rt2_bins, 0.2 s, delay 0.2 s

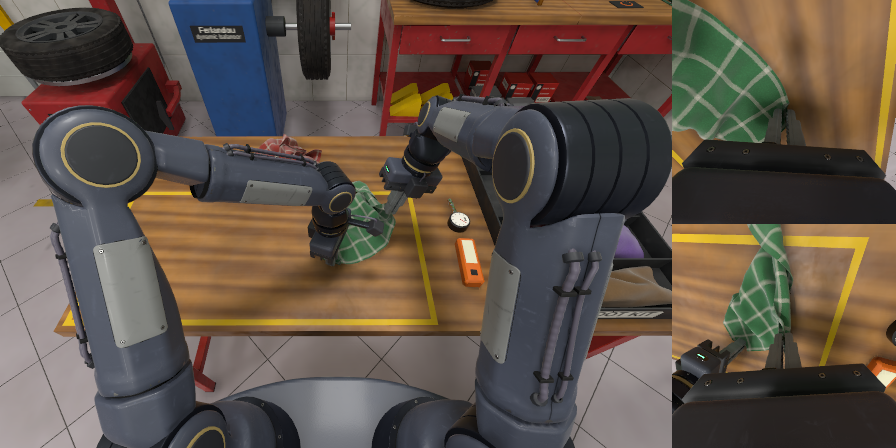R 505 -123 87, -5 27 -96, 17 -95 -28, 3. L 419 10 14, 0 0 -100, -93 36 0, 7. Base. Head 0 52. Camera 48 0 617, 61 0 -79, 0 -100 0

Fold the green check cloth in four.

0 128 128 128 128 128 128 246 129 127 128 128 128 128 245 128 128 128 128 128
